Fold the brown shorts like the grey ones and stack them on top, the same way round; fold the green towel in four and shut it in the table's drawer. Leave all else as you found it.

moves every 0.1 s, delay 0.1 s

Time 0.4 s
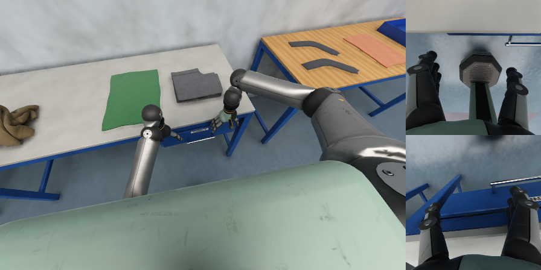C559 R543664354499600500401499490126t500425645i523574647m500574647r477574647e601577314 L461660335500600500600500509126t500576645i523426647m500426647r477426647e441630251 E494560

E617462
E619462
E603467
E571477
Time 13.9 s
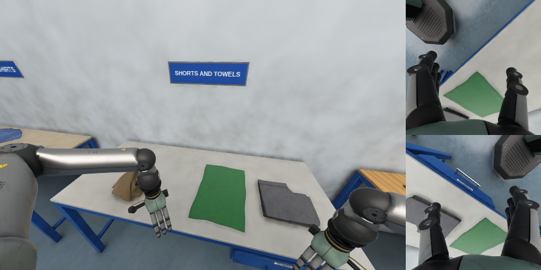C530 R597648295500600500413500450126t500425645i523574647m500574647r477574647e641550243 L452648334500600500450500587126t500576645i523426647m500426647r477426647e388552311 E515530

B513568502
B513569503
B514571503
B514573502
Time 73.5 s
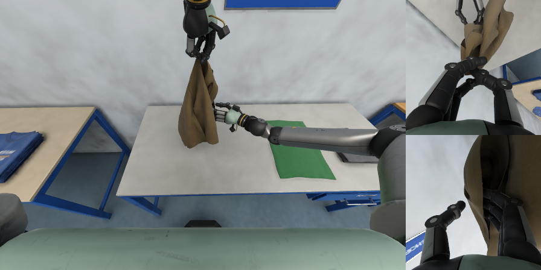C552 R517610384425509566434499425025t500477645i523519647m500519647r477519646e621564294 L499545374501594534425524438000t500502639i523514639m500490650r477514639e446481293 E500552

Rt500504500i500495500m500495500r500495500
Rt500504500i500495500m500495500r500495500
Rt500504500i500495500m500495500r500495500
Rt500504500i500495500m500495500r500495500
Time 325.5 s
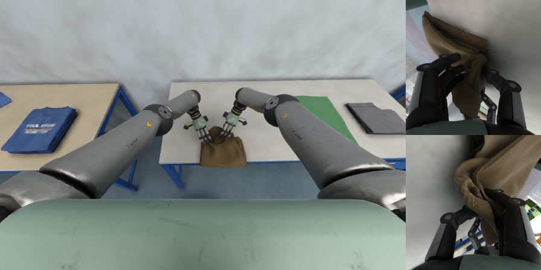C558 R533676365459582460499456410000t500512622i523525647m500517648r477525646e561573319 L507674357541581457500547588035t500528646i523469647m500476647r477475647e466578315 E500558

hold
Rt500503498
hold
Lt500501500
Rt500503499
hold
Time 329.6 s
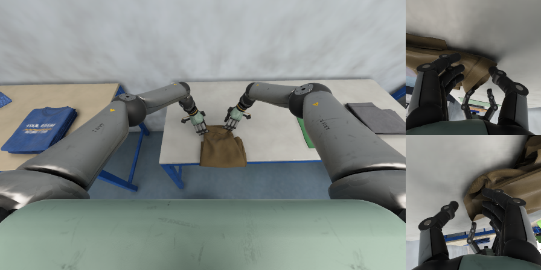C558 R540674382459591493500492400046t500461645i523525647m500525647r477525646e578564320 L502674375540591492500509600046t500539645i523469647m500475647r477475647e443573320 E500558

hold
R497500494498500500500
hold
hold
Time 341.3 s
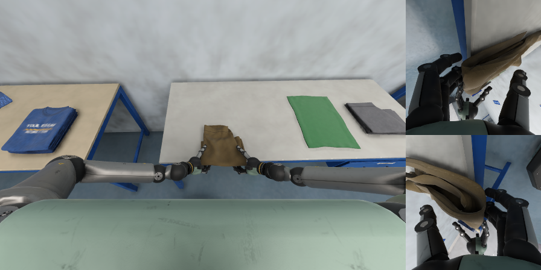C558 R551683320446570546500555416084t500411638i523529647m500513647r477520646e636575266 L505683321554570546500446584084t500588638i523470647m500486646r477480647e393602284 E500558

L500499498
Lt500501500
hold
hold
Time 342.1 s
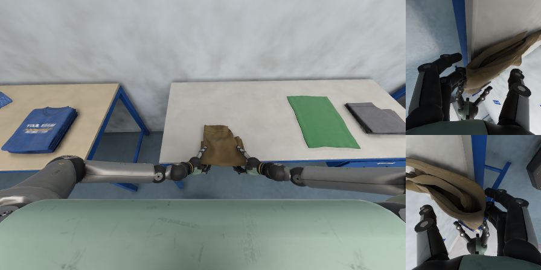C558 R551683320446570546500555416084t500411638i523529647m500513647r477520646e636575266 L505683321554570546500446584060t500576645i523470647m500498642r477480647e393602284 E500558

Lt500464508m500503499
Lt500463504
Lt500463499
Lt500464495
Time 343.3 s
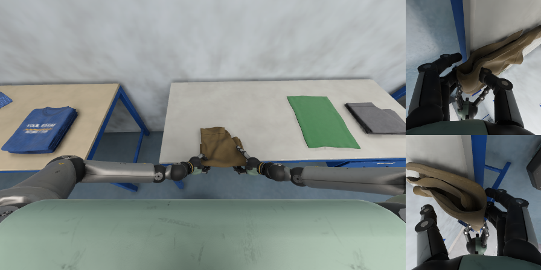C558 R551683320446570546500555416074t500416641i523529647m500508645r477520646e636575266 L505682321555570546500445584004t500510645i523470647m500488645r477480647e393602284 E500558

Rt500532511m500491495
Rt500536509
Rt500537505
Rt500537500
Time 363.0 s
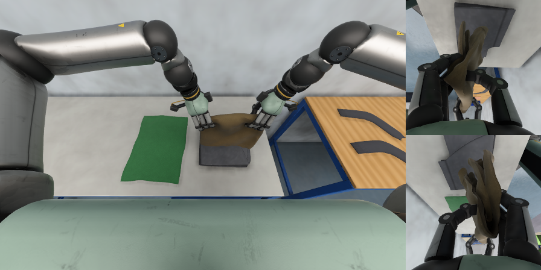C558 R550604336466594503500503400000t500508629i523530647m500524651r477525648e631535286 L506604336535594504500496600000t500490626i523470647m500476651r477477648e409533318 E500558

Lt500493493
Rt500509491 Lt500493494
hold
Lt500493495
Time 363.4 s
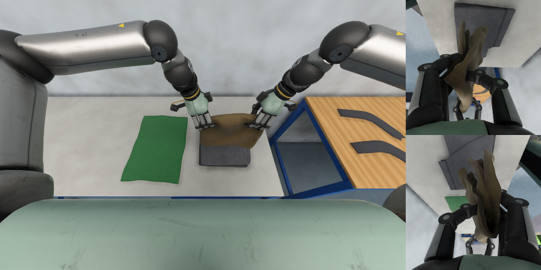C558 R550604336466594503500503400000t500508629i523530647m500524651r477525648e631535286 L506604336535594504500496600000t500490626i523470647m500476651r477477648e409533318 E500558

Rt500509492 Lt500493494
Lt500492492
Lt500493492
hold
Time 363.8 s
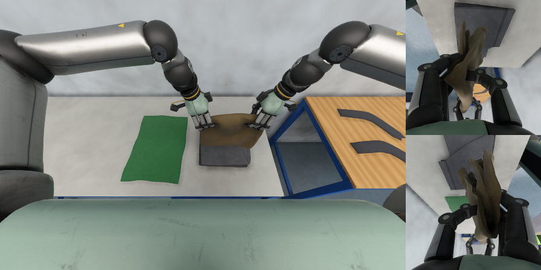C558 R550604336466594503500503400000t500508629i523530647m500524651r477525648e631535286 L506604336535594504500496600000t500490626i523470647m500476651r477477648e409533318 E500558

Rt500508492
Lt500493492
hold
Rt500509492
Lt500493493
Rt500509491 Lt500493494
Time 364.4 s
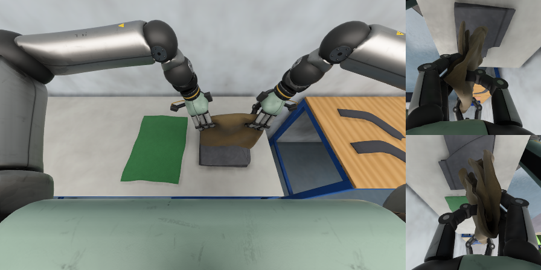C558 R550604336466594503500503400000t500508629i523530647m500524651r477525648e631535286 L506604336535594504500496600000t500490626i523470647m500476650r477477648e409533318 E500558

hold
Lt500493495
Rt500509492
Lt500492492
Lt500493492
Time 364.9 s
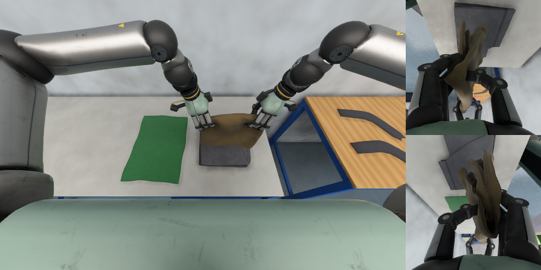C558 R550604336466594503500503400000t500508629i523530647m500524651r477525648e631535286 L506604336535594504500496600000t500490627i523470647m500476650r477477648e409533318 E500558

hold
Rt500508492
Lt500493492
hold
Rt500509492 Lt500493493
hold
Rt500509491 Lt500493494
L499499500
R500499503 L499499503t500493495
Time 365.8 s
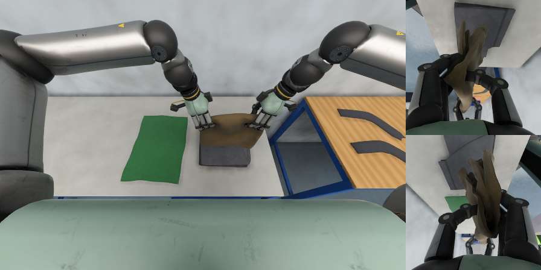C558 R550604336466594503500503400000t500508629i523530647m500524651r477525648e631535286 L506604337535594504500496600000t500490626i523470647m500476650r477477648e409533318 E500558

R500499508501500500500t500509492 L499499507501500500500
R500499510 L499499509t500492492
R500498510501500500500 L499499510501500500500t500493492
R500498510502500500500 L499499510502500499500
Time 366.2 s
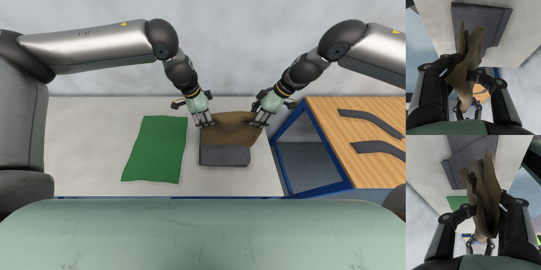C558 R551605340465594504500504400000t500508629i523530647m500524651r477525648e630535288 L506605340535594504500495600000t500490626i523470647m500476650r477477648e410533319 E500558

R500499510t500508492 L499498511
R500499511502500500500 L499498512502500500500t500493492
R500499513502500500500 L499499513
R500499514502500500500t500509492 L499499514502500500500t500493493
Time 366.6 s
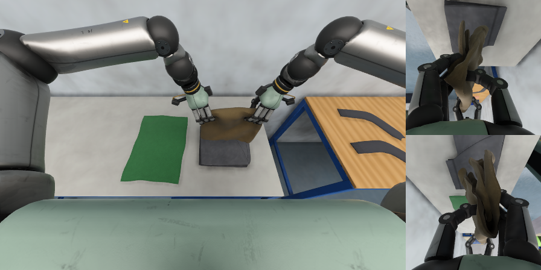C558 R551605346465594506500507400000t500508629i523530647m500524651r477525648e628535290 L506604346535593506500493600000t500490626i523470647m500476650r477477648e411533319 E500558

R500499515 L499499514
R500498515502500500500t500509491 L499499515502500500500t500493494
R500498515 L499499515
R500499516502500500500 L499498516502500499500t500493495
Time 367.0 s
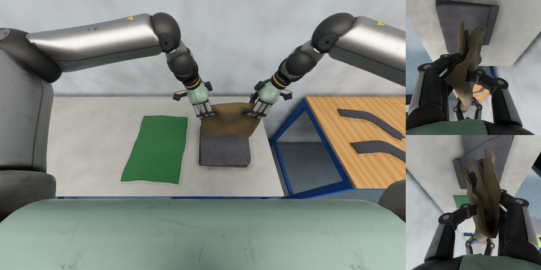C558 R551605353465593508501509400000t500508629i523530647m500524651r477525648e626535293 L506605353535593508500491600000t500490626i523470647m500476650r477477648e413533320 E500558

R500499516503500500500t500509492 L499498516502500499500
R500498517 L499499517502499500500t500492492
R500498518502501500500 L499499518502499500500t500493492
R500499518503501500500 L499499518503500500500
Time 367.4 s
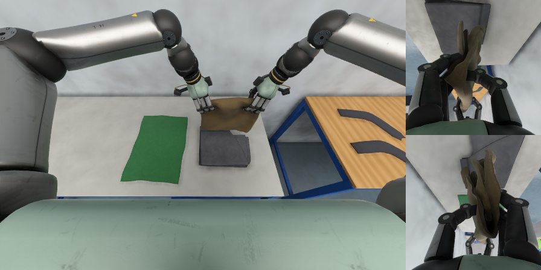C558 R551605361465593510500511401000t500508629i523530647m500524651r477525648e623535296 L507605361535593511500489599000t500490626i523470647m500476650r477477648e415533320 E500558

R500499518503500500500t500508492e492497508 L499499519
R500499520 L499499520502500499500t500493492
R499499521502500500500 L499499521503500499500
R499500523503500501500t500509492 L498500523t500493493
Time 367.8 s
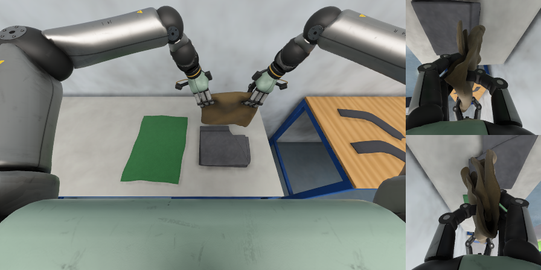C558 R552605370464593513500514401000t500508629i523530647m500524651r477525648e619534300 L507605370536592513500486599000t500490626i523470647m500476650r477477648e419533321 E500558

R499500525 L498500525502500500500
R499500526502500500500t500509491 L499501526503500500500t500493494
R499501527502500500500 L498502526
R499502526503500500500 L497502526502499499500t500493495
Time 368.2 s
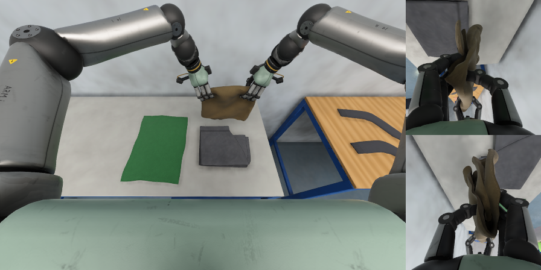C558 R552606382463592515500517401000t500508629i523530647m500524651r477525648e612534306 L507606382536592516500483599000t500490626i523470647m500476650r477477648e425534323 E500558

R498502526t500509492 L497502526502499499500
R498502524502500500500 L498503524503500500500t500492492
R499503522503500500500 L498503522503500500500t500493492
R499504520 L498504520
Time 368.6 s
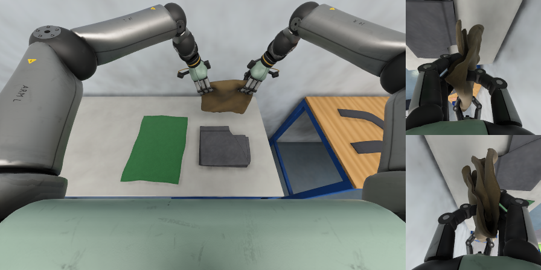C558 R551608394463591518501520402000t500508629i523530647m500524651r477525648e604535311 L507607394537591518500480598000t500490626i523470647m500476651r477477648e432535324 E500558

R499504517502500500500t500508492 L498505517502500499500
R499504514503500500500 L498505513503500499500t500493492
R499505509503500500500 L497506509503499500500
R499506504503500500500t500509492 L498506504503499500500t500493493
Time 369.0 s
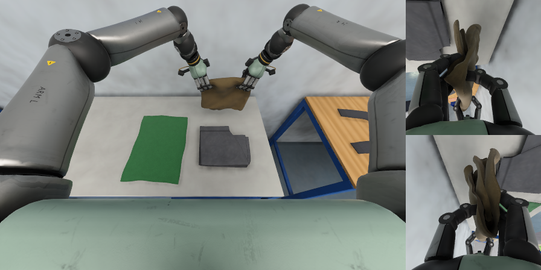C558 R551610402463590521501523403000t500508629i523530647m500524651r477525648e599536314 L506610402537590521500478597000t500490626i523470647m500476650r477477648e437537324 E500558

R499509500 L499508500
R500514496503501500500t500509491 L499514496503500500500t500493494
R500517494503500500500 L499518493503500500500
R499518492503500500500 L498518492503500499500t500493495
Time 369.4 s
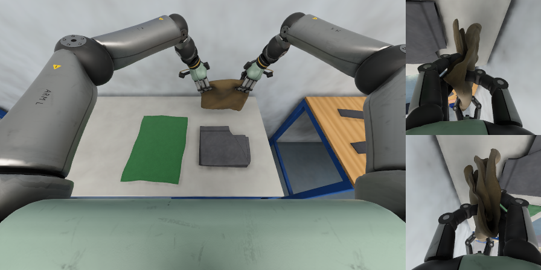C558 R551615403463590523501526403000t500508629i523530647m500524651r477525648e600539313 L506615402537590524499475597000t500490626i523470647m500476650r477477648e435539324 E500558

R499516491504500501500t500509492 L498516492504500499500
R499515489504500501500 L498514490504500499500t500492492e488506499
R500512489503500501500 L498512488503500499500t500493492e489506498
R500511488503500501500 L498511488503500499500
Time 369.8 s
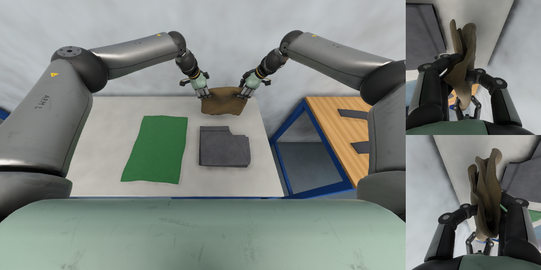C558 R551624399462588528501530405000t500508629i523530647m500524651r477525648e608545309 L506624399538588529499469595000t500490626i523470647m500476651r477477648e428544324 E500558

R500511487503499500500t500508492e510507494 L499512487503500499500
R500510487503499500500e509504493 L498510487503501500500t500493492
R500509487503500501500 L498509486502501500500
R500508486503500501500 L499508486503500499500t500493493
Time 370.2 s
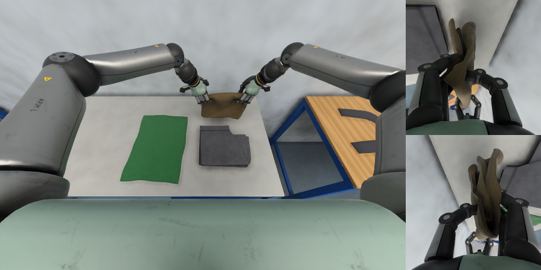C558 R551629394461587531501534406000t500508629i523530647m500524651r477525648e614548305 L506629394539587532500465594000t500490626i523470647m500476650r477477648e422547323 E500558

R500509485t500509492 L499508485
R500507486502500501500t500509491 L498506486502500499500t500493494
R500506487503500501500 L499506487502500499500
R500505487t500509491 L499505487502500499500t500493495
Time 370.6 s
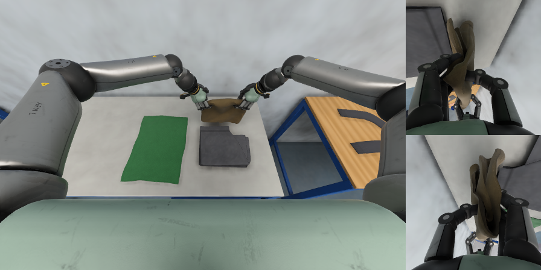C558 R551633389460585534500537407000t500508629i523530647m500524651r477525648e618551301 L506633388540585535499463593000t500490626i523470647m500476651r477476648e418550321 E500558

R500504487502500500500t500509492 L499504487502500499500
R500503487502500500500 L498504487502500500500t500492492
R499502488502499500500 L498503488502500500500t500493492
R500501493
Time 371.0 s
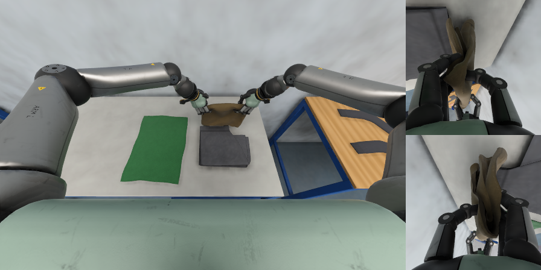C558 R551635384459584536500540408000t500508629i523530647m500524651r477525648e621552298 L506635384540584537499460592000t500490627i523470647m500476651r477476648e415552321 E500558

Rt500508492
Lt500493492
hold
Rt500509492 Lt500493493
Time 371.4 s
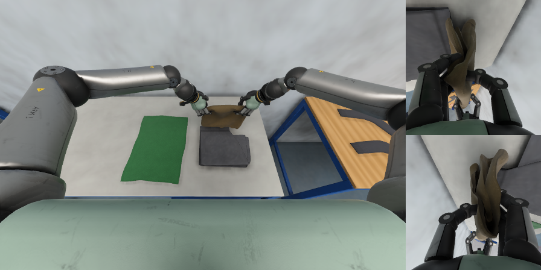C558 R551636383459584537501541409000t500508629i523530647m500524651r477525648e622552297 L506636383540583538499459591000t500490626i523470647m500476651r477476648e414552320 E500558

hold
Lt500493494
Rt500509491
Lt500493495
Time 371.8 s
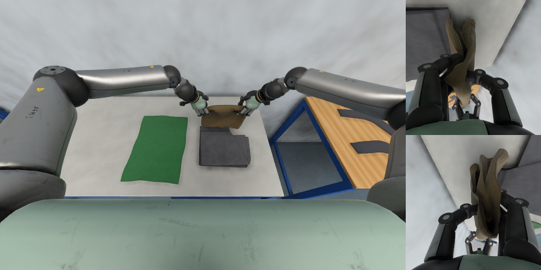C558 R551636383459584537501541409000t500508629i523530647m500524651r477525648e622552297 L506635383540583538499459591000t500490626i523470647m500476651r477476648e414552320 E500558

Rt500509492
Lt500492492
Lt500493492
Rt500509492
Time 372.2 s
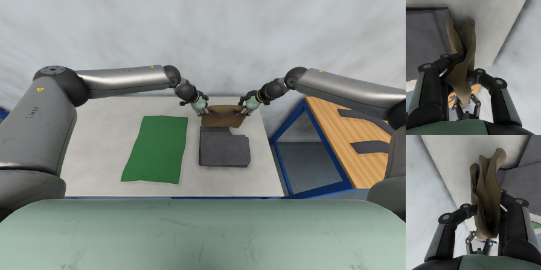C558 R551636383459584537501541409000t500508629i523530647m500524651r477525648e622552297 L506635383540583538499459591000t500490626i523470647m500476651r477476648e414552320 E500558

Rt500508492
Lt500493492
hold
Lt500493493
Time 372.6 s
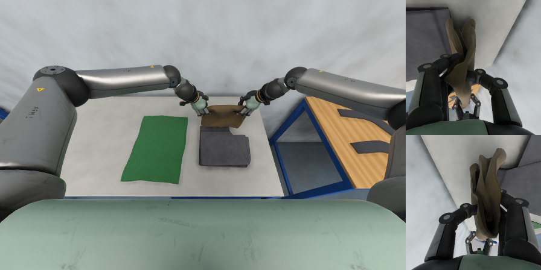C558 R551636383459584537501541409000t500508629i523530647m500524651r477525648e622552297 L506635383540583538499459591000t500490626i523470647m500476651r477476648e414552320 E500558

Rt500509492
Lt500493494
Rt500509491
Lt500493495
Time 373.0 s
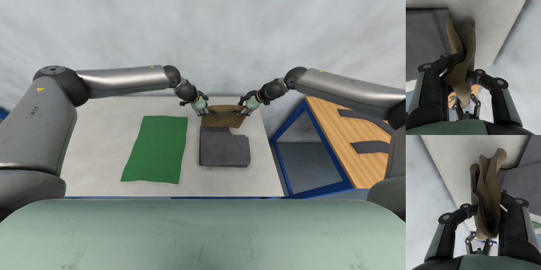C558 R551636383459584537501541409000t500509629i523530647m500524651r477525648e622552297 L506635383540583538499459591000t500489626i523470647m500476651r477476648e414552320 E500558

Rt500509492
Lt500493492
Lt500493493
Rt500509492
Rt500508492 Lt500493492
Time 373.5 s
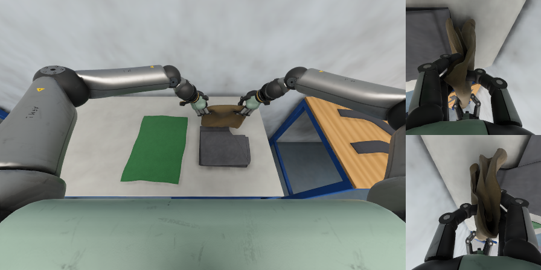C558 R551636383459584537501541409000t500508629i523530647m500524651r477525648e622552297 L506635383540583538499459591000t500490626i523470647m500476651r477476648e414552320 E500558

R499499497 L499499497
R500501493501500501500 L499501493501501500500
R500503490502500501500 L498503490502501499500t500493493
R500504488503500500500 L498505488503500499500
R500505487503500500500t500509492 L498505487503500500500t500493494
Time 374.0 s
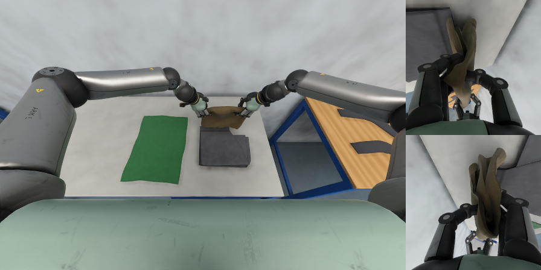C558 R551637380459583538501542409000t500508629i523530647m500524651r477525648e624554294 L506637380541582539499458591000t500490626i523470647m500476651r477476648e412553319 E500558

R500506486503500501500t500509491 L499506485503501499500
R501507485504499501500 L499507484504501499500t500493495
R500508483504499501500t500509492 L498508484504500499500
R500508482504499501500 L499508483504500499500t500493492
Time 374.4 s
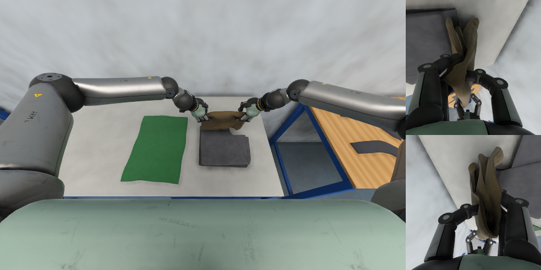C558 R551640376458581541501546411000t500509629i523530647m500524651r477525648e627555291 L506640375542580542500454589000t500490626i523470647m500476651r477476648e409556318 E500558

R500508482505500501500 L498508482504501499500t500493493
R500508482505500501500t500509492 L498509482505501499500
R501509481504499501500t500508492 L499510481505500499500t500493492
R501510481505499501500 L499510480505500499500
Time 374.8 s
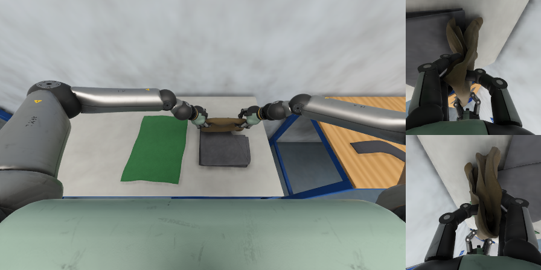C558 R551644367456577547500552415000t500508629i523530647m500524651r477525648e632559283 L506644367543577547500448585000t500490626i523470647m500476651r477476648e405561316 E500558

R500511480505499501500 L498510480505501499500
R500511479505499501500 L498511479505501499500t500493493e494509495
R500511479505500501500e506504488 L498511480505500499500
R501512479505500501500t500509492 L499511480505500499500t500493494
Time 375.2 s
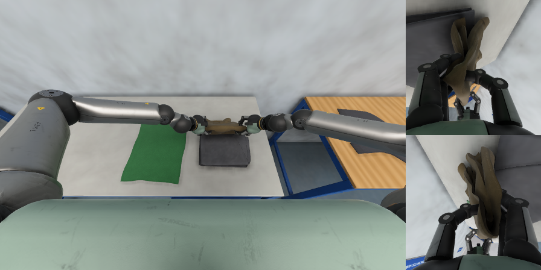C558 R551649359455573551501558418000t500508629i523530647m500524651r477525648e636561277 L506649359545573552500442581000t500490626i523470647m500476650r477476648e402565313 E500558

R501511480506499501500t500509491 L499511481505501499500
R500512479506499501500 L499513480506501499500t500493495
R500512480506500501500t500509492 L499512480506500499500
R501512481505500500500 L499511480505500499500t500493492
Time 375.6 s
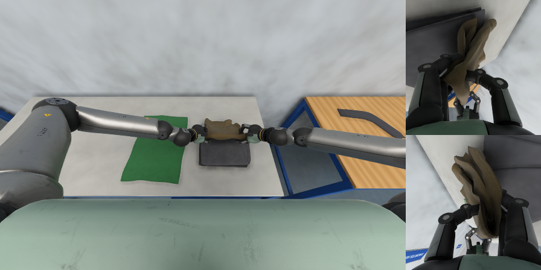C558 R551654351453568557500564423000t500509629i523530647m500524651r477525648e638564271 L506654351546568557500436577000t500490626i523470647m500476650r477476648e401571311 E500558

R500511482505499500500 L499510482505501499500t500493493
R500510482505499501500t500508492 L499510483505501500500
R500510482505499501500t500508492 L499510482505500500500t500493492
R500509483505500500500 L499509483505500499500e502518493
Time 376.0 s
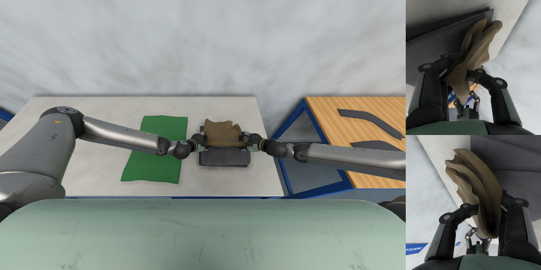C558 R551659344452563561500569428000t500508629i523530647m500524651r477525648e638567267 L506659344546564561500431572000t500490626i523470647m500476650r477476648e402577309 E500558

R500509484505500500500 L498508484505500499500e499523488
R500508485504500500500 L498508485505500500500t500493493e499523487
R500506487504500500500 L499506487504500500500e501520489
R500506487504500500500t500509492 L499506488504500500500t500493494e502517490
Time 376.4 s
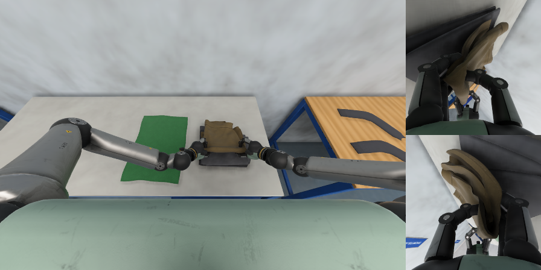C558 R551663338453560565500574432000t500508629i523530647m500524651r477525648e638570265 L506663338546560565500426568000t500489625i523470647m500476650r477476648e402586305 E500558

R500506488503500500500t500509491 L499505489504500500500t500493495e502516491
R500504491503500500500 L499504492e502512492
Rt500508492 L499502496502500499500
Rt500508493 Lt500493492
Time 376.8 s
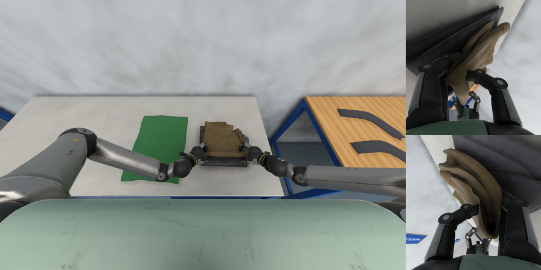C558 R551665334453557567500576435000t500509628i523530647m500524651r477525648e638573264 L506665334546558567500424565000t500490626i523470647m500476650r477476648e403591301 E500558

Rt500508493 L499499499t500493493
Rt500509492
Rt500508492 Lt500493492
R500499498 L499499498
R500500497501499500500 L499499496501500500500e499505496
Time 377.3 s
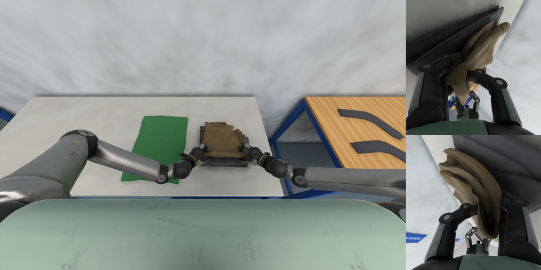C558 R551665334453557567500577436000t500508629i523530647m500524651r477525648e638573264 L506665334547557568500423564000t500490626i523470647m500476650r477476648e403592301 E500558

R500501495 L499500494501499500500t500493493e499510493
R500501494501498500500 L499500492502499500500t500493494e501512491
R500501493502498500500t500509492 L500500491502499500500e502512491
R501501493502498499500t500509491 L500500491502498500500t500494495
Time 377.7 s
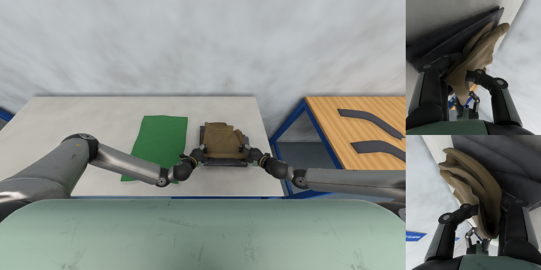C558 R551666333451556567501577436000t500508628i523530647m500524651r477525648e638573264 L506665332546556569499423563000t500489625i523470647m500476650r477476648e403595299 E500558

R501501493502498499500t500509492 L499501491502498500500
R500501494502499500500 L499500491502499500500e505510493
R500501494502499500500t500508493 L499500491502499500500t500493492e502512490
R500500494502498500500 L499500492502499499500t500493492e501512489
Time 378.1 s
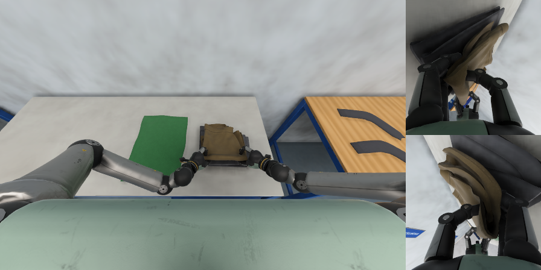C558 R552666330450554568502579439000t500509628i523530647m500524651r477525648e638574262 L506666328544554571498421561000t500490626i523470647m500476650r477476648e405601295 E500558

R500500495t500508492 L499500494502499499500e501509491
Rt500508492 L499499497501499500500t500493492e500504495
hold
Lt500493493
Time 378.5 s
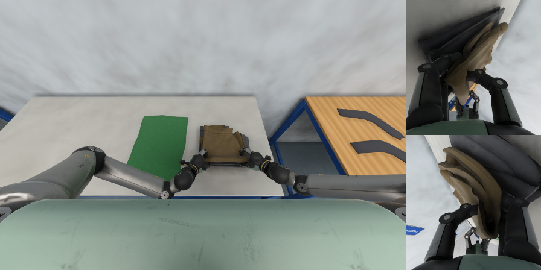C558 R552667329449553568503580440000t500508628i523530647m500524651r477525648e638574262 L507666327543553573497420560000t500490625i523470647m500477650r477476648e405603292 E500558

hold
Lt500493494
Rt500509492 Lt500510510m500493498r500491499
Rt500509491 Lt500518511
Rt500508492 Lt500520513m500493498r500492499
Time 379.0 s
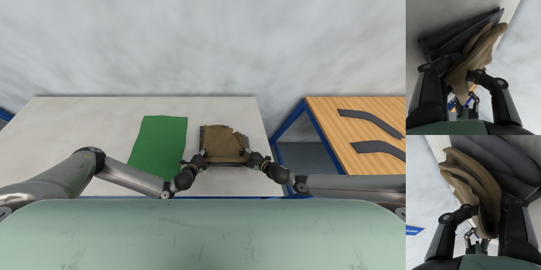C558 R552667329449553568503580440000t500509628i523530647m500524651r477525648e638574262 L506666327543553573497420560005t500495631i523470647m500472649r477470648e405603292 E500558

Lt500530516m500493498r500496499
Rt500508493 Lt500531513m500495498
Lt500533509
Rt500508492 Lt500528502
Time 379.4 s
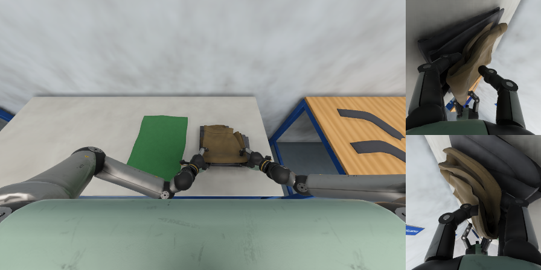C558 R552667329449553568503580440000t500509628i523530647m500524651r477525648e638574262 L506666327543553573497420560043t500527647i523470647m500466647r477466647e405603292 E500558

Rt500508492 Lt500523501
Lt500517500
Lt500512500
Rt500508492 Lt500510500
